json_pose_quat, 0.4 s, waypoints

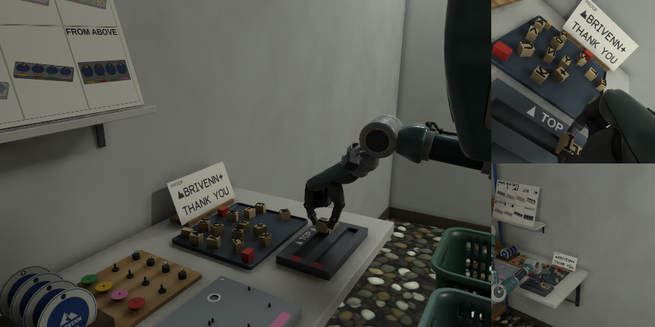R 339 -355 49, 1 -1 -100, 99 -10 1, 10, tips 15 29 124, 16 63 125, 6 45 63, -10 43 56, -22 41 51. Base. Camera 87 390 412, 49 -83 -29, -87 -50 -3
{"arm": {"position": [0.339, -0.355, 0.049], "rotation": [0.007, 0.741, 0.671, 0.003], "gripper": 0.010, "thumb": [0.015, 0.029, 0.124], "index": [0.016, 0.063, 0.125], "middle": [0.006, 0.045, 0.063], "ring": [-0.010, 0.043, 0.056], "little": [-0.022, 0.041, 0.051]}, "base": [0.000, 0.000, 0.000]}

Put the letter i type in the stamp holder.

{"arm": {"position": [0.340, -0.355, 0.044], "rotation": [0.008, 0.744, 0.668, -0.002], "gripper": 0.000, "thumb": [0.017, 0.040, 0.121], "index": [0.017, 0.054, 0.122], "little": [-0.021, 0.041, 0.051]}}
